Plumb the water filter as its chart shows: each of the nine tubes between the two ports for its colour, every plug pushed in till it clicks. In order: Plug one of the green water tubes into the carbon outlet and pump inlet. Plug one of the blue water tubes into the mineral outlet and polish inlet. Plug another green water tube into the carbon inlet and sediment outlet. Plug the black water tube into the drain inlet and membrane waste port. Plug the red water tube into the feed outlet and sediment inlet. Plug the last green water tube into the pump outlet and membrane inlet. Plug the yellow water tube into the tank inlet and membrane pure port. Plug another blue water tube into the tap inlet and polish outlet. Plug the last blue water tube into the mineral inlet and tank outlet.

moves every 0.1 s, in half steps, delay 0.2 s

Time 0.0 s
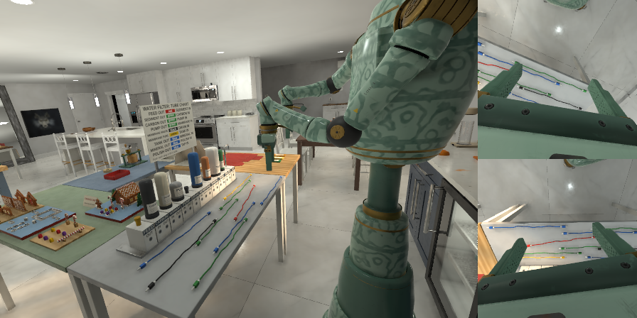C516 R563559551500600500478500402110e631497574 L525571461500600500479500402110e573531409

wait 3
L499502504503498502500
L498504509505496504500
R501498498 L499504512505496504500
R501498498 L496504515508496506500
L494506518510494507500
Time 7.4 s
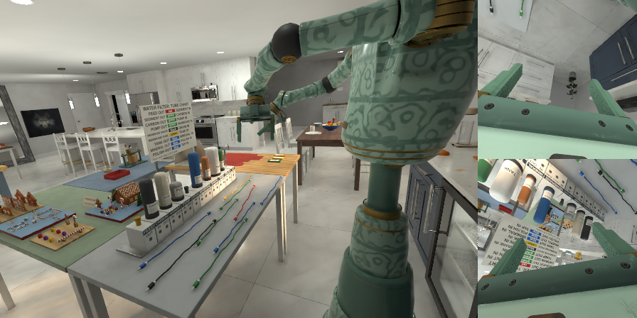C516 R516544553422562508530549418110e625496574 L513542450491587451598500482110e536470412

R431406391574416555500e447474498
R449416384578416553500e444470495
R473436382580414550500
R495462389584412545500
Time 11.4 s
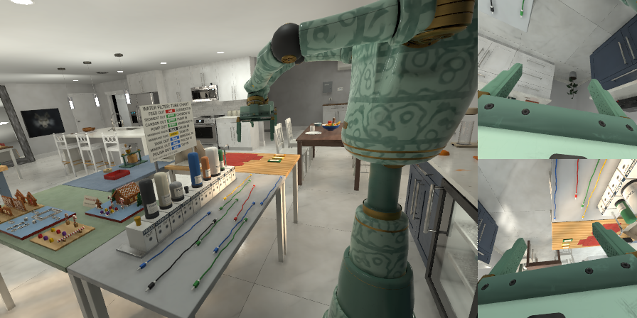C516 R530541547509587549402500518110e577456554 L512542450491587451598501482110e536470413

R500500500 B510501496
B512501495
B514502495
B515502494
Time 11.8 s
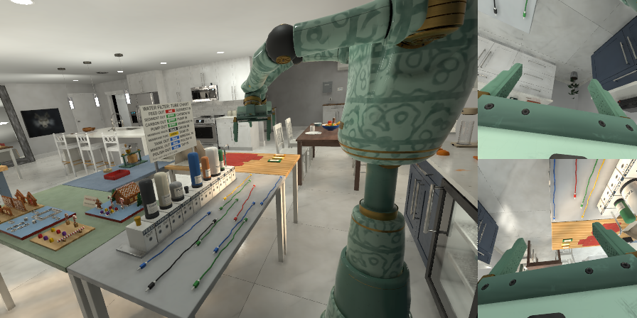C516 R527541548509587549402500519110e575456555 L509542452490587451598501481110e532470414

B517502493
B519502492
B520502492
B521503492
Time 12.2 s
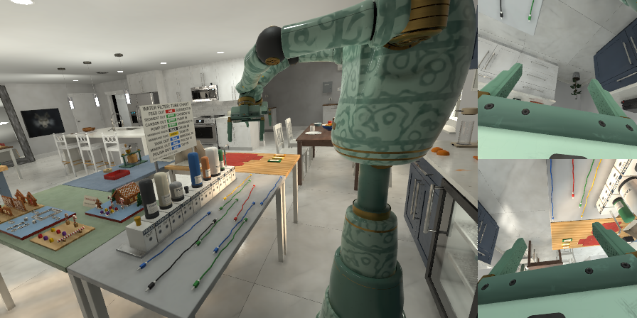C516 R523541551510587549402500521110e570456557 L502542455489587451598501480110e525470416

B522503491
B523503490
B524503490
B525503490
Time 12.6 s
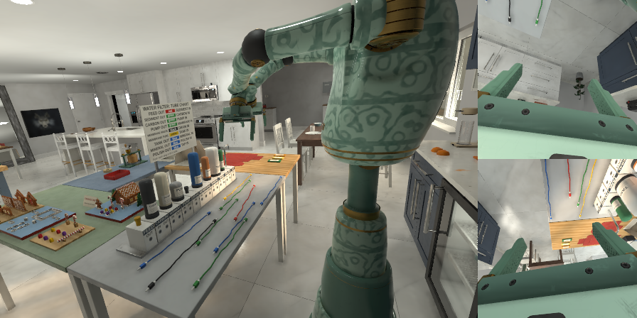C516 R516541555512587548403500524110e564456559 L493542459488587452597501477110e515470420

B526503490
B526503489
B526503489
B527503489
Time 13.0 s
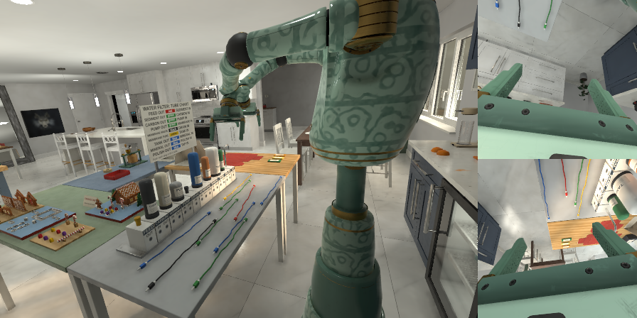C516 R509541559513587548404500527110e557456562 L483542464487587452597501474110e503470425

B526503490
B526503490
B526503489
B525503489
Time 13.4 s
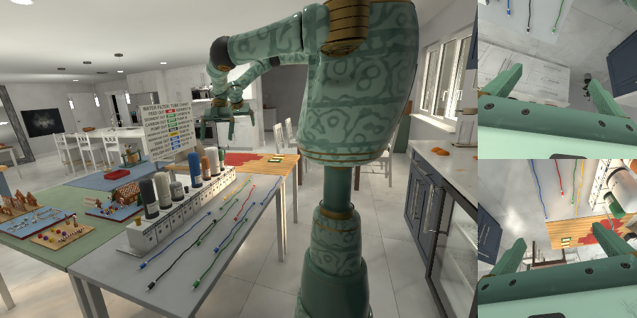C516 R501541564515587548405500530110e550456566 L472542470485587452596501471110e492470430

B525503490
B524503491
B523503491
B522503491
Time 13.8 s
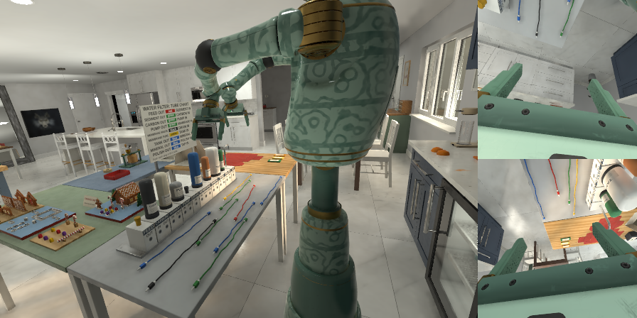C516 R494541569516587547406500533110e542456569 L462542476484587453595501468110e480470435

B521502491
B519502492
B518502493
B517502493
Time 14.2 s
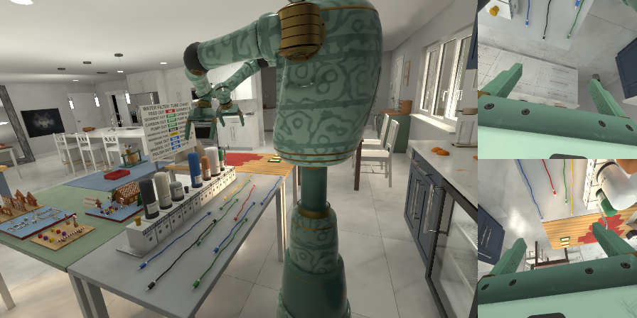C516 R488541574518587547406500535110e536456573 L453542482482587453594500465110e470470440

B515502494
B513502495
B511502496
B510501496
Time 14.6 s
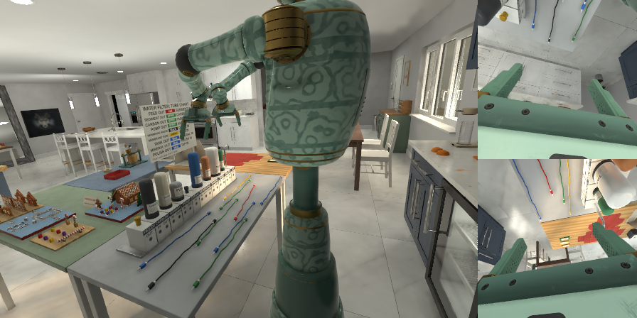C516 R483541578518587546407500537110e531456575 L447542486481587454593500463110e463470444

B508501497
B506501498
B504500498
hold
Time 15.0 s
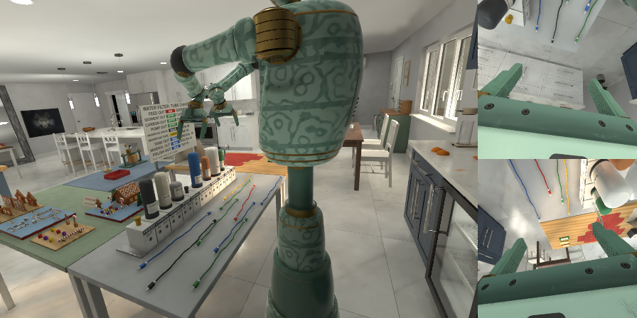C516 R480541580519587546408500538110e529456577 L443542489481587454593500462110e458470447

hold
hold
L501500498
R500504500 L500504500
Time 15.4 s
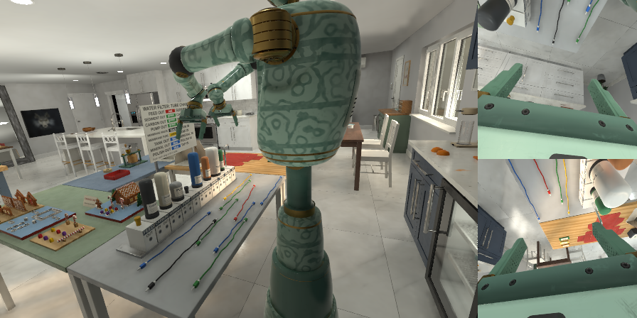C516 R480541580519587546408500539110e528456577 L442542489481587454593500462110e458470447

R500512500e498510499 L500510500e500504503
R500518500e498516499 L501518498e500506503
R501522498e498522499 L501524498e500514503
R501528498e498526499 L500528500e502522504
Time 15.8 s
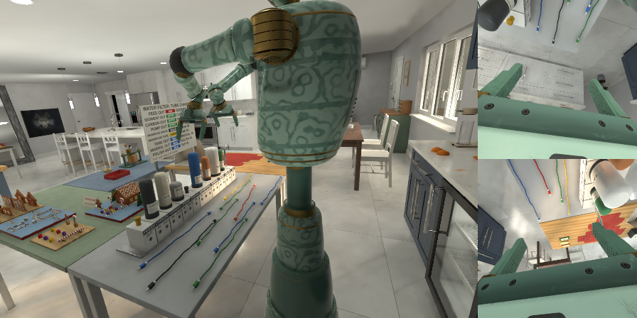C516 R480543580519587546408500539110e528457577 L442543489481587454593501462110e458471448

R501536498e498534499 L501536498e502530504
R500540500e498538499 L500540500e500532503
R500548500e498544499 L500546500e502538504
R501552498e496548499 L500552500e502544504
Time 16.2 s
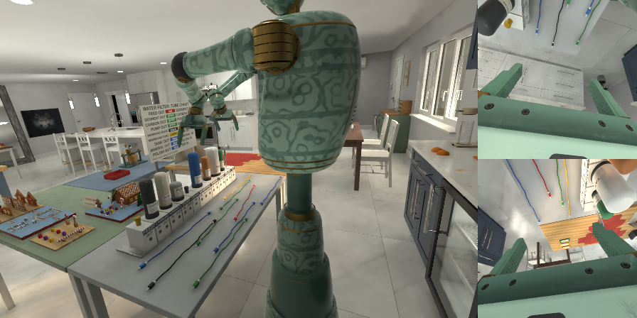C516 R480549580519587546408500539110e528463577 L442550489481587454593501462110e458475449

R501542498e497540500 L503544500e500538503
R500532500e498532499 L503532500e499530502
R500536500e500534500 L501534498e499532502
R501540498e500540500 L501540498e499536502
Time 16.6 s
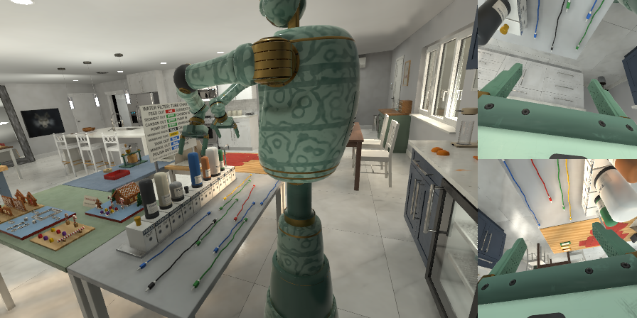C516 R480560580519587546408500539110e527473577 L442561489481587454593500462110e458484449

R501540498e499540502 L500542500e499538502
R501534498e500534500 L500534500e499532502
R501540498e497538500 L501538498e498534503
R503542500e499540502 L501540498e497538500
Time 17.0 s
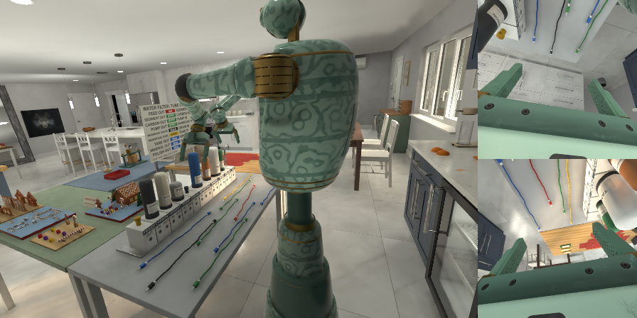C516 R480568580519587546408500539110e527481577 L442569489481587454592501462110e458491450

R500542500e499540502 L500542500e499540502
R500536500e499536502 L500538500e499534502
R500534500e499534502 L501536498e498532503
R501536498e499536502 L501536498e497534500
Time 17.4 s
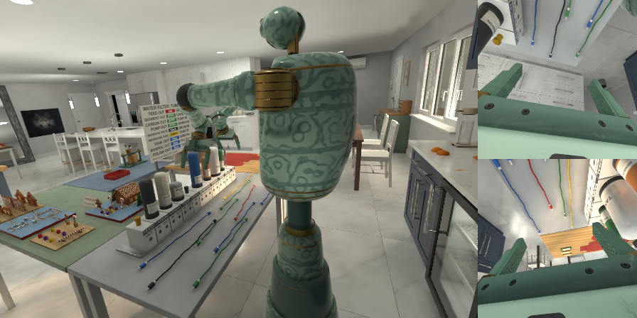C516 R480577580519587546408500539110e526489577 L442578489481587454592501462110e458499450

R501534498e499536502 L501534498e497534500
R500534500e499534502 L500534500e497534500
R500538500e499536502 L500538500e498536503
R501540498e498540503 L500540500e496538502
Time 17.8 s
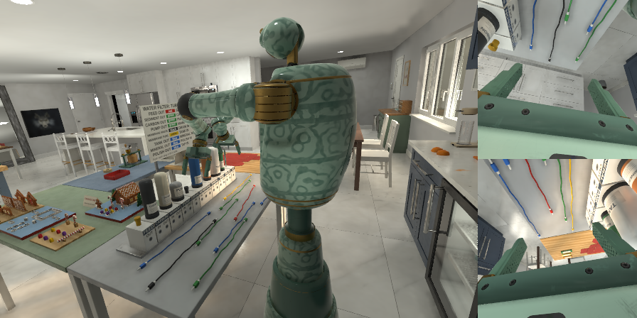C516 R480585580519587546408500539110e526497577 L442586489481587454592501462110e458507450

R501538498e498540503 L501538498e494538501
R500538500e498538503 L501538498e494534501
R500542500e498540503 L501542498e495540504
R503546500e498544503 L502546501e495542504
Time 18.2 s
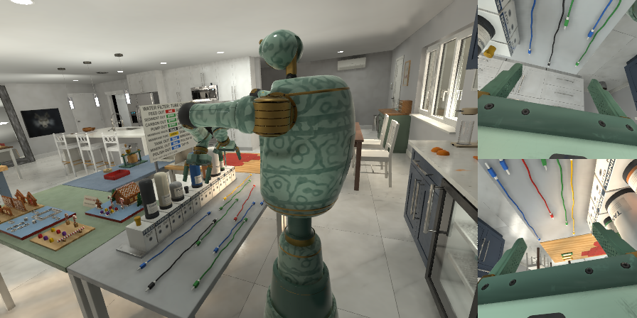C516 R480594580519587546408500539110e526505578 L442594489481587454592501462110e457515450

R503546500e496544505 L500546500e495542504
R500538500e498538503 L500538500e494536501
R500534500e498536503 L501534498e493534500
R501540498e496540505 L501538498e493536502
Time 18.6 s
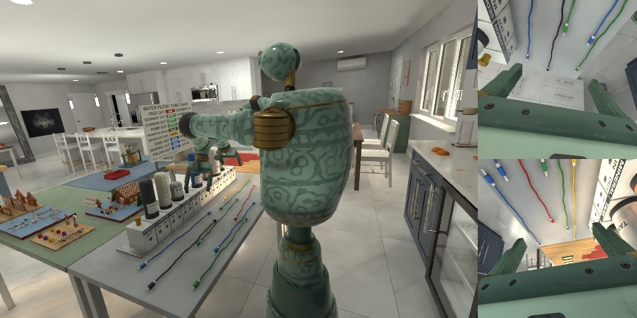C516 R480603580519587546408500539110e525514579 L442604489481587454592501462110e456523451

R501544498e496542505 L501544498e493540502
R500538500e495536504 L500540500e495536504
R500532500e496530505 L500532500e495530504
R503530500e496532505 L503530500e493528502
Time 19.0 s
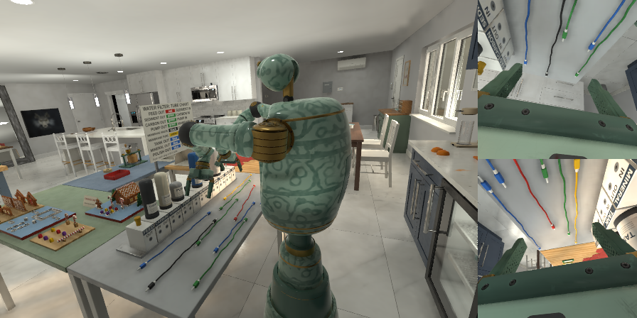C516 R480612580519587546408500539110e524523580 L442613489481587454592501462110e454531451

R503538500e496538505 L501538498e490536503
R500544500e495542506 L500544500e490540503
R498544499e494544505 L500544500e490542503
R501538498e495538506 L501538498e490536503
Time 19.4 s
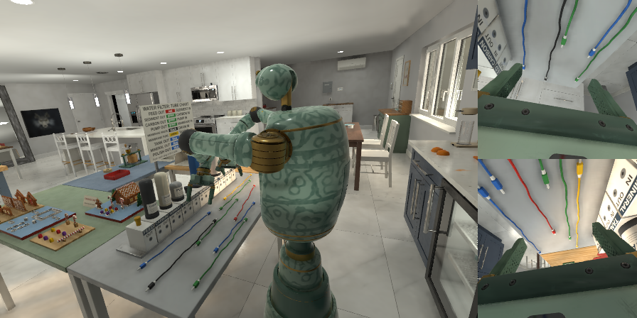C516 R480620580519587546408500539110e524530581 L442621489480587454592501462110e453538452

R501538498e495538506 L501538498e492534504
R501536498e495536506 L503536500e492534504
R500532500e495532506 L502532501e492530504
R502534501e495534506 L500534500e490532503
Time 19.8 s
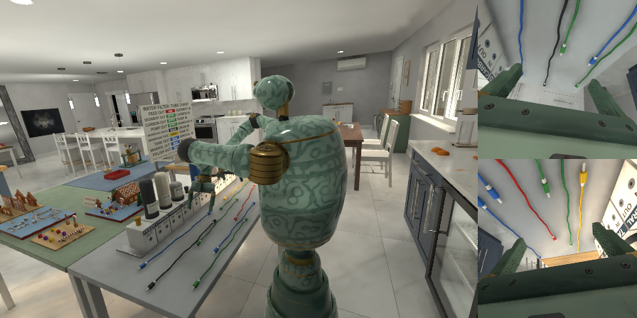C516 R480629580519587546408500539110e523539582 L442630489481587454593501462110e451547452

R502534501e495534506 L500534500e490530503
R501530498e495532506 L500530500e490528503
R501526498e497528508 L501526498e490524503
R500518500e498522506 L501518498e493516502
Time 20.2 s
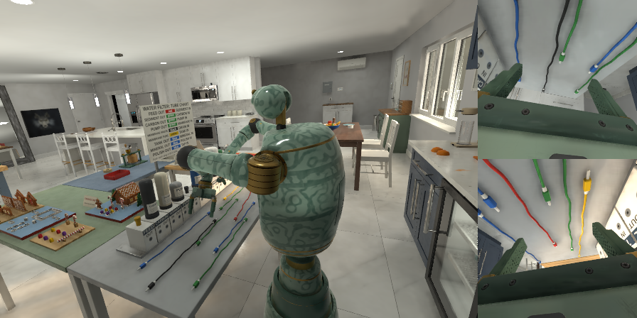C516 R480637580519587546408500539110e522546583 L442637490481587454593501462110e449553453

R501512498e498514503 L501512498e496510502
R501504498 Le499504504
hold
hold
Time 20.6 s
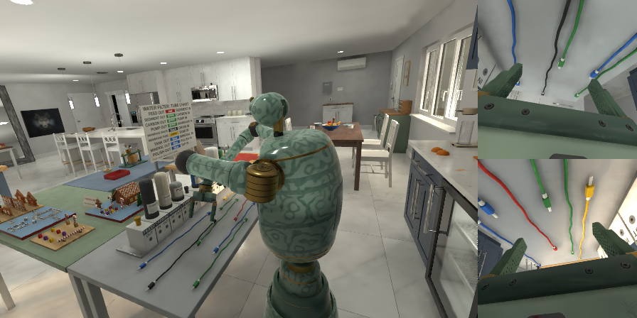C516 R480641580519587546408500539110e521551585 L442641489480587454592501462110e447557453

R501506498500500500460 L500508493500500500460
R502516497500500500460e496520502 L499516484500500500460
R504528495500500500460e496534505 L496526472500500500460
R506536492500500500460e493536502 L493534462500498500460
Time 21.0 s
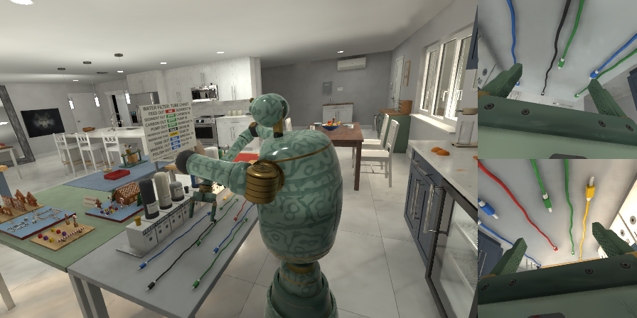C516 R480641580519587546408500539096e521551585 L442642489480587454592501462108e447557453

R506540492500502500467 L491538458500498500460
R506542492 L492542457501500498485
R508544493 L493544460
R506544495 L495542466500500500500
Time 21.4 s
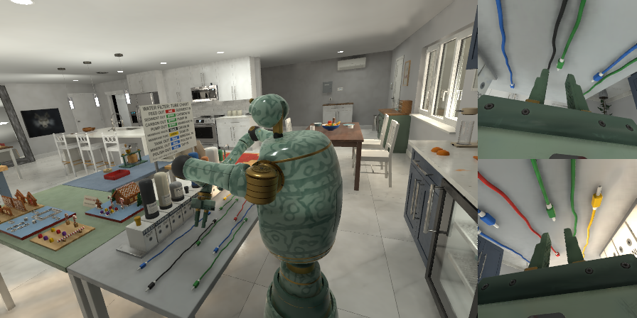C516 R481649579520587546408500539024e520558585 L441649482481587454593501463028e443561448

R503540500 L497538478500498500500
R503534502 L498534486
R503526502 L499526492
R503518502 L500516497
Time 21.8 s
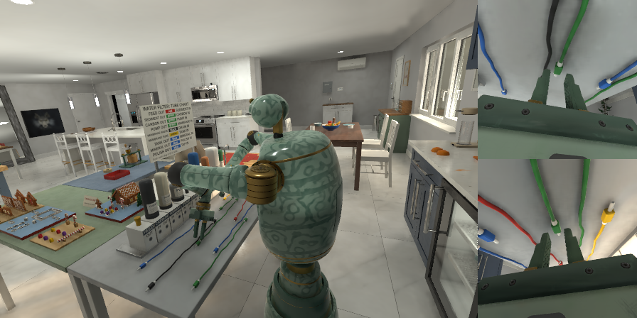C516 R482658578520587546408500540024e518564585 L440658475482587454593500463024e441566444

L501508498
R501502498
hold
hold
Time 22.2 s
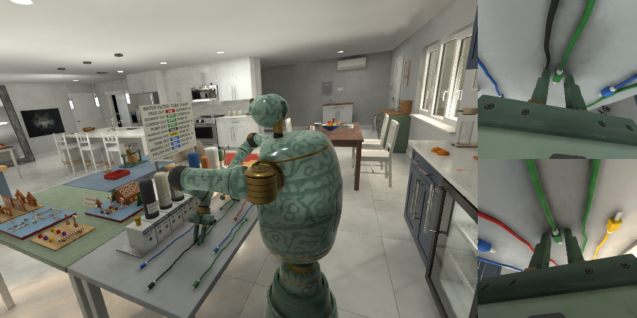C516 R482662579520587546408500540024e518567584 L439662474482587454593500463024e441569444

R500498500500500500476 L501502498500500500475
hold
hold
hold
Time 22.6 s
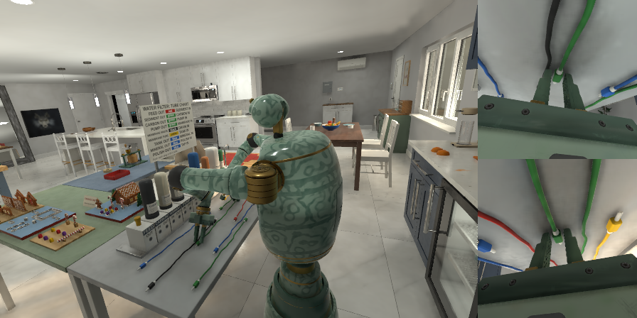C516 R482662579520587546408500539013e518567584 L439662474481587454593501464013e441569444

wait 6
R500488500500496500500 L503490500498506499500
R501474498500490500500 L504476501498510499500
R502456494502484501500 L502456501500516500500
R500440493500478500500 L502440501500524500500
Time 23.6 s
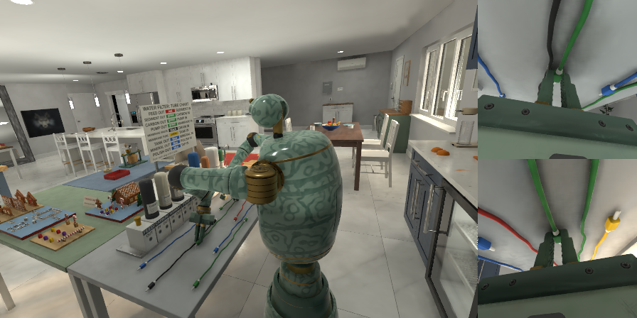C516 R482661579519587546407500537013e518566585 L439661474480587454592500461013e441568444

R496426489501470498500 L500428500500530500500
R492418484501466498500 L497422500498534499500
R484424478500466500500 L490428500498536499500
R476436472500466500500 L484436498500536500500
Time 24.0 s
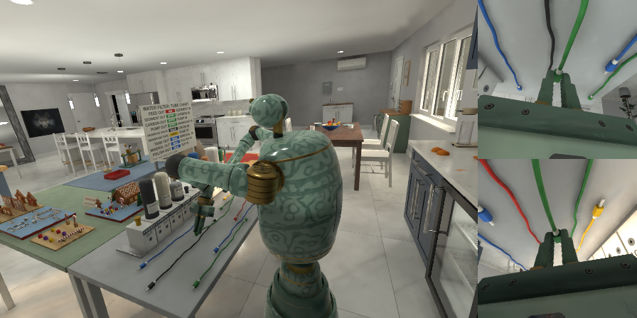C516 R482647577509586549402499519013e521557586 L439647474472587459583501444013e441557442

R466448465501466498500 L479448494500536500500
R460456460501464498500 L475456494500538500500
R457466458500464500500 L474468495500536500500
R455476454499464502500 L473478500500536500500
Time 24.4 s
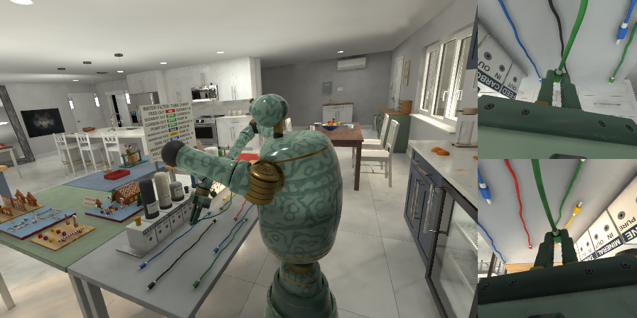C516 R476634570496586550400500492013e522546584 L435634474462587469564500423013e441544437

R452488451500466500500 L470486503500536500500
R450494450500466500500 L471494506500536500500
R447496448499464502500 L472498507500536500500
R447498448499464502500 L473498510500538500500
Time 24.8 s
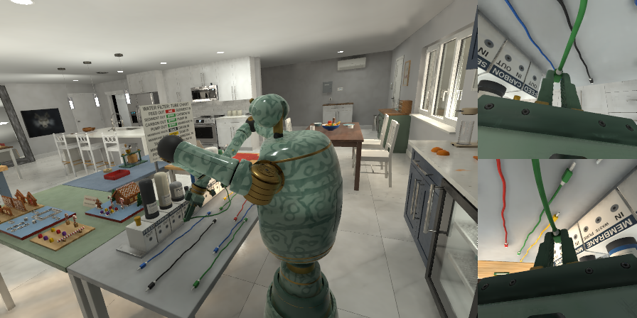C516 R466629560483586548406500466013e517542579 L428630474455587480540500408013e441538430

R445500447500464500500 L472500514500538500500
R443504443500464500500 L471502516500536500500
R440506440499464502500 L471506518500536500500
R438508439499464502500 L473508520501536498500
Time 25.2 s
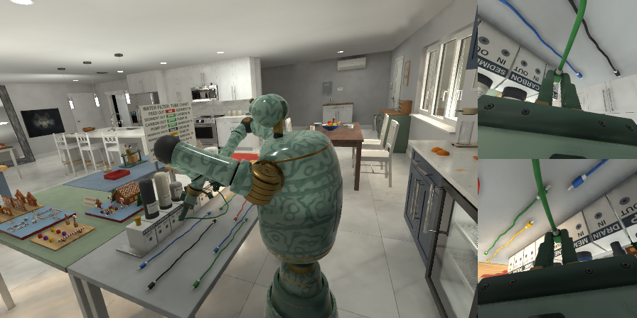C516 R454629548471586541418501442013e510542573 L422630477451587493513500401013e441537425

R437512438499464502500 L474512521501536498500e486524475
R436516435500464500500 L473516522502538501500e483534472
R436522435500466500500 L472522524502536501500e484536481
R437528441499468502500 L474528528502534501500
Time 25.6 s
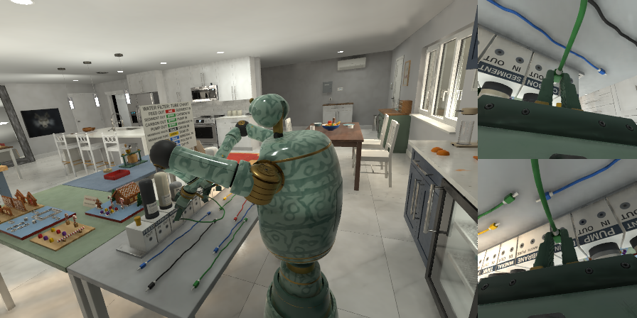C516 R440632535461586532437500422013e502545565 L415633481452587507485500401013e439540421

R444538455499474502500 L474538528500528500500
R450548470499480502500 L475548524501520498500
R460552487499488502500 L477550518501512498500
R470550500499494502500 L479544512502506501500
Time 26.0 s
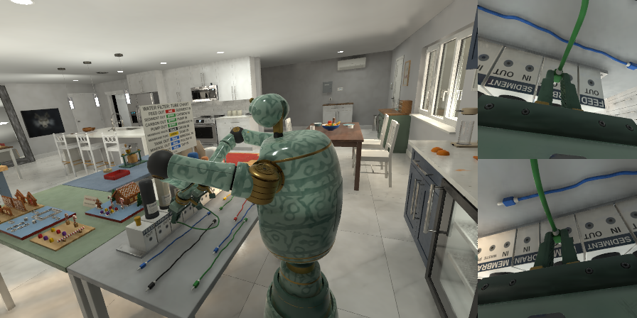C516 R427639523455587523455500411013e495553557 L409640487455587518463500407013e436548419

R482536507 L484530508
R491520506 L490518507e497524500
R498508503 Le497520498
L500502500
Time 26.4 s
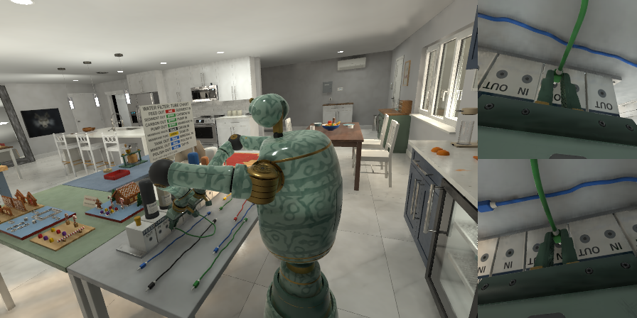C516 R421648523454586520459500409013e491562553 L405649490455587520459500409013e435555421

hold
hold
hold
hold
hold
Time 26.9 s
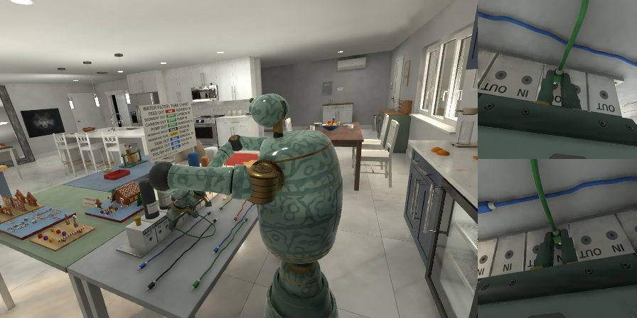C516 R421649523454586520459500409013e491563553 L404650490455587520459500409013e434558421

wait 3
R500498500
R496498502 L499496502
R494498505501502498500 L496494505
R494498505 L494496505
R492498504 L491498506
R491498506 L491498506
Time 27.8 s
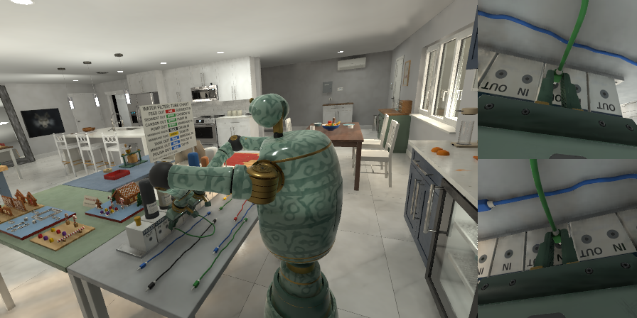C516 R420649523454587521458500409013e491563553 L404649491455587520459500409013e434558421

R489500504 L491500506
R486500505 L488500506
R486500505 L488500506
R486500505 L488500506
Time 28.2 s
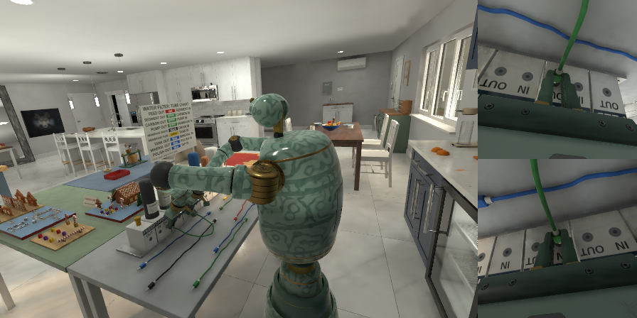C516 R419649524455587521458501409013e491564552 L402649492456587520459500409013e434558422

R482500507 L484500508
R480500507 L481500508
R478500509 L480500510
R478500509 L480500510
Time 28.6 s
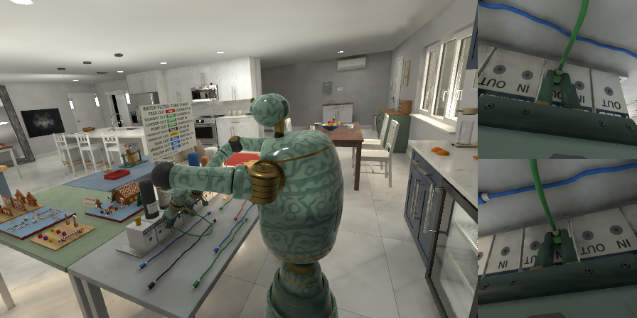C516 R417649525456587521458501409013e490565551 L401649492456588520459500409013e435559423

R474500511 L476500512
R496502502499500502500 L496502502502500501500
R496502502500500503500
hold
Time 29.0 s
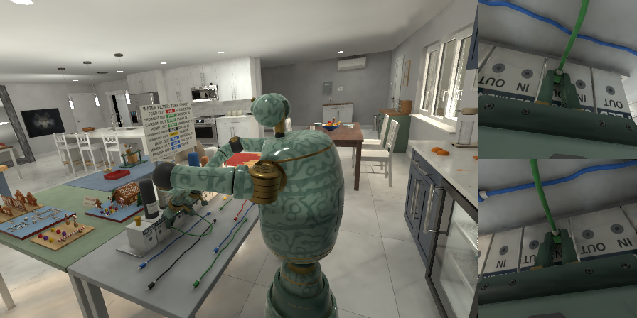C516 R417649525457588521458501409013e490565551 L400649493457588519459500409013e435560424

hold
hold
hold
R494500501500498503514 L496498502502502504514
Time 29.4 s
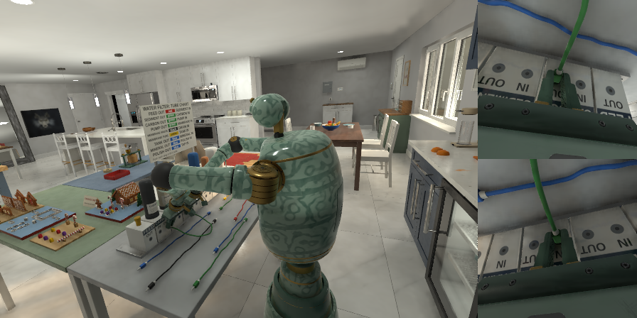C516 R417649525456587521458501409013e490565551 L400649493456588520459500409013e434559423

R494500501500498503511 L496498502502502504511
R499500502500500503500
R504498498 L502498497500498500500
R508488499500504500500 L506488495500496500500
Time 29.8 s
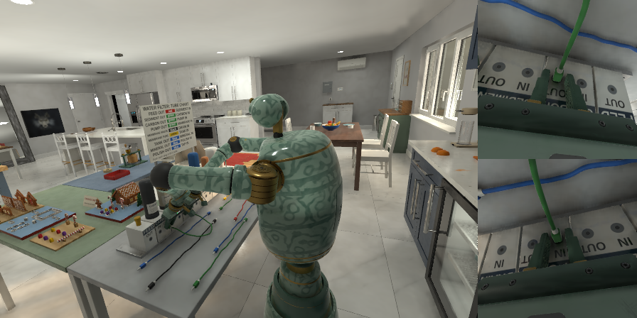C516 R416649526455587521458500409024e490565552 L399649493455587521459500409024e434559423

R510478500500508500500 L506478492502492501500
R518462506500514500500 L507464480502486501500
R526452512500522500500 L507452468503480500500
R532450521500530500500 L503450460504476501500
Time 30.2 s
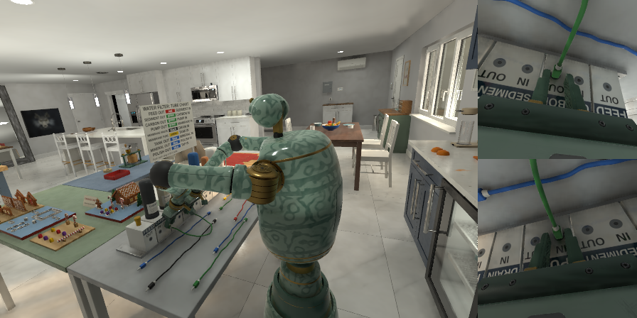C516 R417647525455587522455500410024e491563552 L400647492454587520462501408024e434557422

R534456525500534500500 L499456454506470502500
R530468527500536500500 L495468454504468501500
R527480528500538500500 L494480455503466502500
R526490525500538500500 L494488458503466502500
